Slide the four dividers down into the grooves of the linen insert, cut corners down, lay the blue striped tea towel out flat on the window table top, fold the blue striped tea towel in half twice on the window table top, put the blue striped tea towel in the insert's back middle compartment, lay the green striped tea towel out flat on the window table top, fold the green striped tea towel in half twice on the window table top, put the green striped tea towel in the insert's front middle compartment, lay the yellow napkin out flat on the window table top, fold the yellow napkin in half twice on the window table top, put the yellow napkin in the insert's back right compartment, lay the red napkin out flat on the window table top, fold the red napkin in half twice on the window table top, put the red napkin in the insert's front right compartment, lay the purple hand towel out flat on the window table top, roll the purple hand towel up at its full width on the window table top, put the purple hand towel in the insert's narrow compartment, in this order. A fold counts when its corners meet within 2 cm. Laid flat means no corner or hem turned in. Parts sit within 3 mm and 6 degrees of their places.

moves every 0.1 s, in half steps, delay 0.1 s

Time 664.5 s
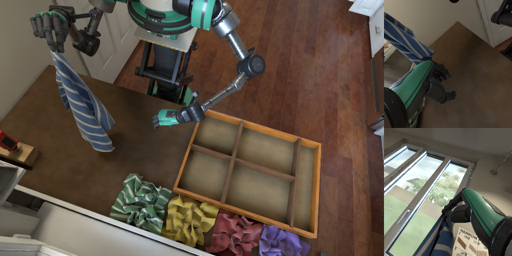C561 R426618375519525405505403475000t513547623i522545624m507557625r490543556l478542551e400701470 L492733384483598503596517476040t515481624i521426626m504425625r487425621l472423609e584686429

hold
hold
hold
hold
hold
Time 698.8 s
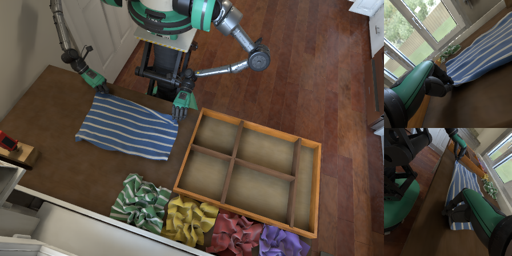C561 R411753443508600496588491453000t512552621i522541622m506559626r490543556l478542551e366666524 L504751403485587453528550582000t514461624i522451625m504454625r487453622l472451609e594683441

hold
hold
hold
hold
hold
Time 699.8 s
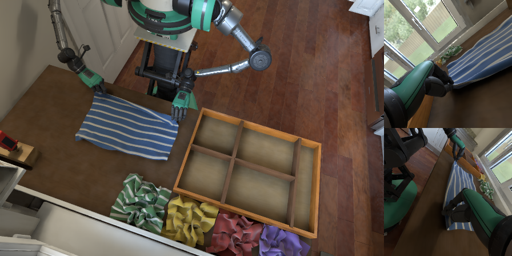C561 R409747439510599494587488452000t512552621i522541622m506558626r490543556l478542551e365665523 L503747399485587453528549583000t514461624i522451625m504454625r487453622l472451609e595681440

R485438452496506493500 L486442453
R484432448496504493500 L485438452504500499500
R482430445496504493500 L482438453
R482430447496504493500 L483436456502500499500
R481432449496504493500 L485436456502500499500
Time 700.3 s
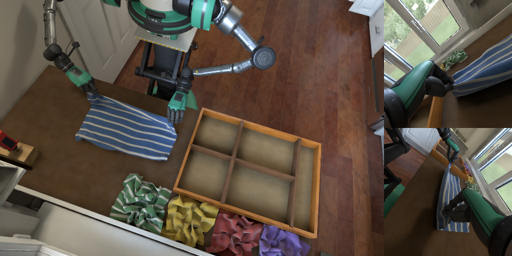C561 R405731425516598490584481449000t512552621i522541622m506558626r490543556l478542551e365667520 L499732387486589456529546584000t514461624i522451625m504454625r487453622l472451609e595676435

R482428447496504493500 L486438454504500499500
R482430445496506493500 L485440452504500499500e491482473
R483432443496506493500 L483440451e487484471
R481434441495506495500 L483440449502500499500
R479434442495506495500 L483440449504500499500
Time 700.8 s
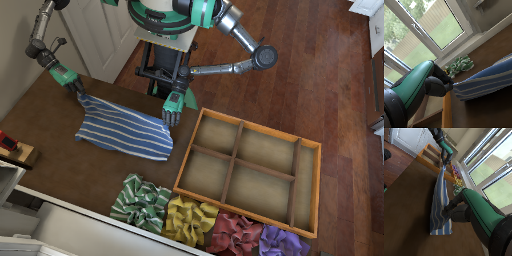C561 R401713411522597486580474446000t512552621i522541622m506558626r490543556l478542551e365672512 L494716375487590459529543585000t513459624i522451625m504456624r487453622l472451609e593672429

R479438442495506495500 L483442449
R480438445495506495500 L481442449502500499500t506469484
R480436446495506495500 L482442447502500499500
R478436444495506495500 L482442445
R477438442495508496500 L483444443502500501500
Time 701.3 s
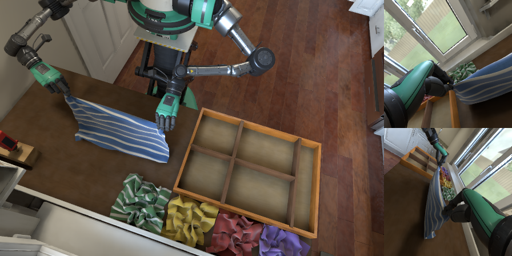C561 R395696396526595481576468443000t512552621i522541622m506558626r490543556l478542551e367676499 L490701362488592462530540587000t513459624i522451625m504456624r487453622l472451609e588671422

R478438440495508496500 L483444443502500499500
R478436440495506495500 L482444445502500499500e466486465
R478438438495506495500 L482442445502500501500
R478438440495508496500 L482444445502500501500m501505497
R478436440495508496500 L482444445502498499500
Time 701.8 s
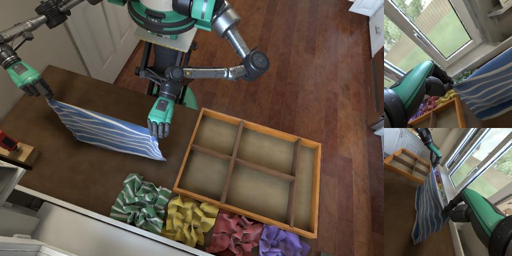C561 R390680380529593476571462440000t512552621i522541622m506558626r490543556l478542551e369673481 L485687347488593465530537588000t512457623i522451625m504457624r487453622l472451609e580668413

R477438442495508496500e513462441 L482444447502498499500
R481446449495506496500e512462449 L484450454502500501500
R484454460495506496500 L488460463
R492466471 L493470475500500500500
R495476482 L497478482
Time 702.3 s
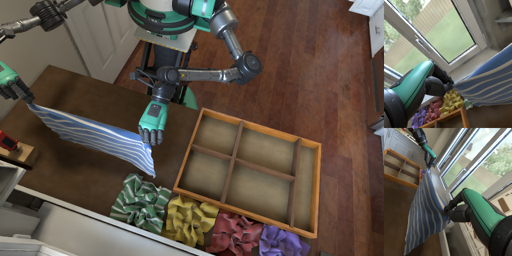C561 R385666367531591471566458438000t512552621i522541622m506558626r490543556l478542551e373665467 L481675335489594467530535589000t512457623i522451625m504457624r487453622l472451609e570665406

R496486491498502499500 L498488491
L501494498500500500500
hold
hold
L500500500
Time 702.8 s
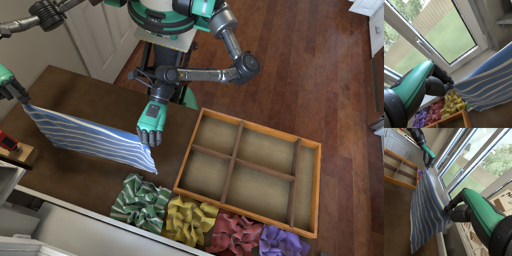C561 R384664365531590470566457438000t512552621i522541622m506558626r490543556l478542551e374663464 L481673334489594467530535589000t512457623i522451625m504457624r487453622l472451609e568664405

hold
hold
hold
hold
hold
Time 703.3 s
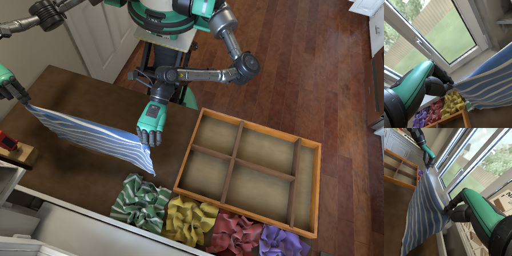C561 R384664365531590470566457438000t512552621i522541622m506558626r490543556l478542551e374663464 L481673333489594467530535589000t512457623i522451625m504457624r487453622l472451609e567664405

hold
hold
hold
hold
hold
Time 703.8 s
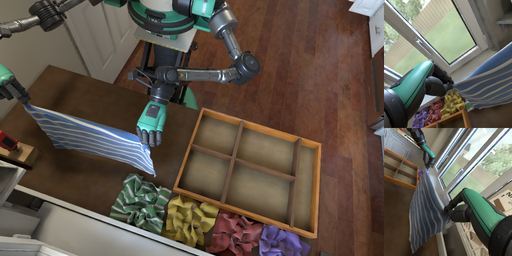C561 R384664365531590470566457438000t512552621i522541622m506558626r490543556l478542551e374663464 L481673333489594467530535589000t512457623i522451625m504457624r487453622l472451609e567664405

hold
hold
hold
hold
hold
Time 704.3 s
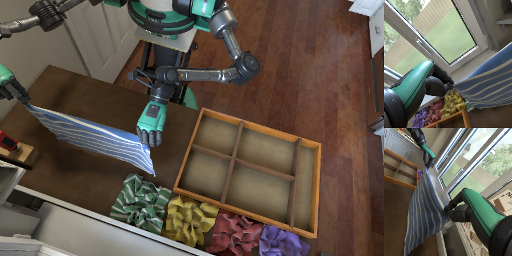C561 R384664365531590470566457438000t512552621i522541622m506558626r490543556l478542551e374663464 L481673333489594467530535589000t512457623i522451625m504457624r487453622l472451609e567664405

hold
hold
hold
hold
hold
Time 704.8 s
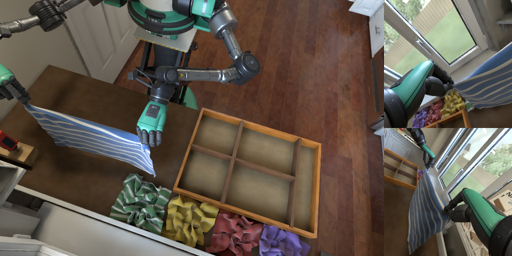C561 R384664365531590470566457438000t512552621i522541622m506558626r490543556l478542551e374663464 L481673333489594467530535589000t512457623i522451625m504457624r487453622l472451609e568664405

hold
hold
hold
hold
hold
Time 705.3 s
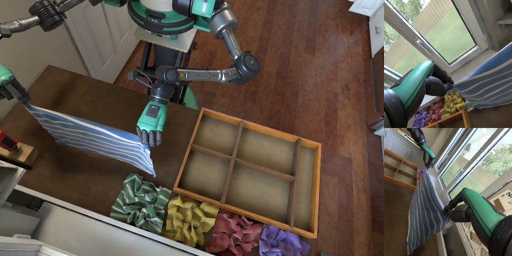C561 R384664365531590470566457438000t512552621i522541622m506558626r490543556l478542551e374663464 L481673333489594467530535589000t512457623i522451625m504457624r487453622l472451609e568664405

hold
hold
R502510507501500502500 L503506505
R506520514503498503500 L505514512502500499500
R509534521505498505500 L507524519
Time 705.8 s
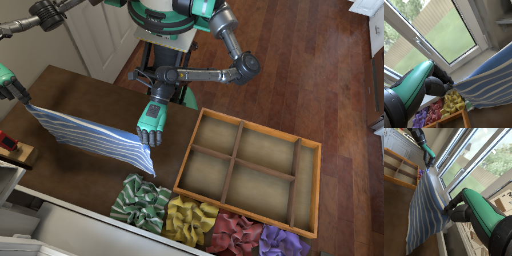C561 R385665365530591471566458438000t512552621i522541622m506558626r490543556l478542551e374663465 L481674334489594467530534589000t512457623i522451625m504457624r487453622l472451609e568664405

R511540526505498505500 L509530526504500499500
R514548537507496506500 L511538536504500499500
R515548548507496506500 L515542544e530506519
R518546555505496505500 L515546550
R519544557505496505500 L516546552
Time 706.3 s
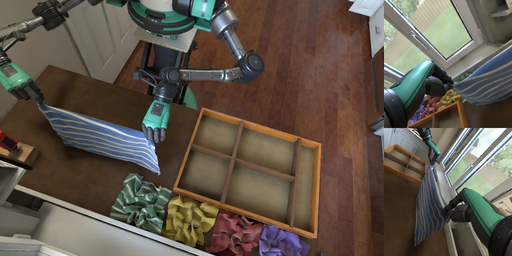C561 R388677375526594476570465438000t512552621i522541622m506558626r490543556l478542551e371669473 L484683343490595470530532590000t512457623i522451625m504457624r487453622l472451609e573666408

R522544556505496505500 L516546552
R520546554505494505500 L517544551
R519548549505494504500e487506552 L514546546498500499500
R519550549505494504500 L513546543
R517552549505494504500 L513548543498500501500
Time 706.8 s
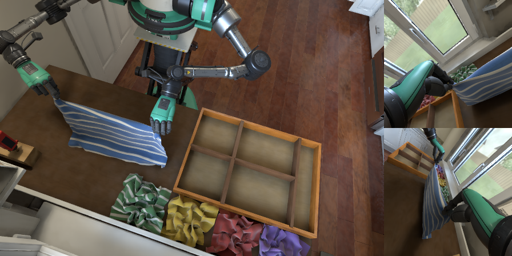C561 R393689389522596481574470439000t512552621i522541622m506558626r490543556l478542551e367674488 L488695355490594469530533589000t512457623i522451625m504457624r487453622l472451609e582669415

R514552547503494505500 L515546544498500501500
R516552546503494505500 L515548542496500501500
R518552545503496505500 L516546540
R518552547505496504500 L514546539498500501500
R515554548505494504500 L514548539498500501500
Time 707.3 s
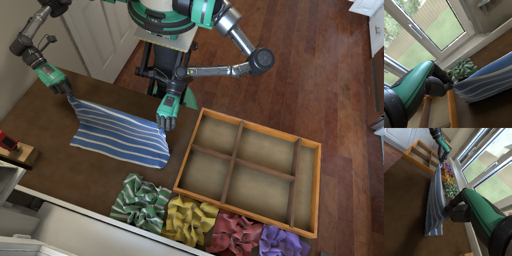C561 R397703401519597484578475442000t512552621i522541622m506558626r490543556l478542551e366674501 L491707366489593466530536588000t512457623i522451625m504457624r487453622l472451609e588671422

R514554547503494503500 L513550541496500501500e515502521
R514552547503494505500 L513548543496500501500
R515552548503494505500 L513546543496500501500
R517556549505494505500 L515548544498500501500
R517554549505494504500 L515546542498498501500
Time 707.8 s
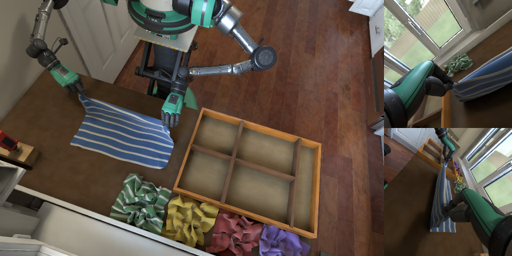C561 R401717414516598488581480445000t512552621i522541622m506558626r490543556l478542551e365671512 L495720377488592462530539587000t512457623i522451625m504457624r487453622l472451609e592673428

R517550549505494504500 L517544542498500501500
R515550548503496505500 L517544544496500501500
R515550548503496505500 L516546546496500501500
R515552548503494505500 L515548544
R518552547503494505500e497480512 L517548542498500501500
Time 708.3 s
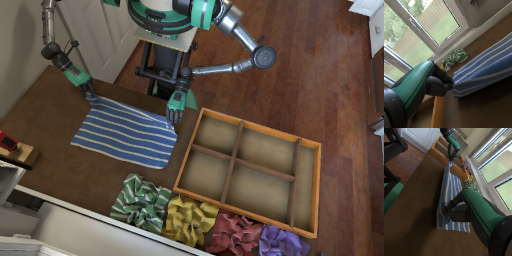C561 R405731426512599492584485448000t512553620i522541622m506558626r490543556l478542551e364666519 L499731388487590459529543586000t512457623i522451625m504457624r487453622l472451609e595675434

R517554549505494505500 L515548542498500501500
R515552550505494505500 L514548539496500501500
R515550550 L511548541495500503500
R515550548501496502500 L513546543495500503500
R513546541 L511542541493500502500e495516511
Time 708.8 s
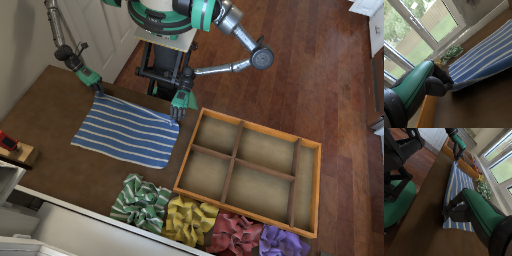C561 R410746440508600495587490452000t512553620i522541622m506558626r490543556l478542551e364661522 L503745400485589456528547584000t512457623i522451625m504457624r487453622l472451609e596680440

R510538532 L512536532493500502500
R507528525502500501500 L508526523495500503500
R508520517 L507520519498500501500
R504508509 L504510509
hold
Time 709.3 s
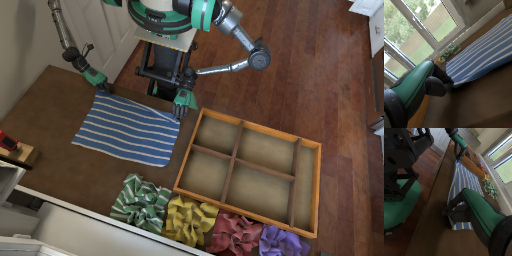C561 R412753446508600496588491453000t512553620i522541622m506558626r490543556l478542551e364662524 L504751405484586452528550582000t512457623i522451625m504457624r487453622l472451609e595682441

hold
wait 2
Rt506516491i498495497m500487493r500500501l500500501 Lt506475488i497515493m500501498r500497500l499497501
R500500500t504495500i502511503m500500497r500498503l500500503 Lt504496498i499496500m499487502r499486502l497487502
Rt503473504i503529504m500512499r500498505l501498506 Lt503521501i500474502m498468503r499468502l498474501
Rt502464505i504537504m500518500r500498508l501498506 Lt503529502i499472500m500465502r499470500l501473500
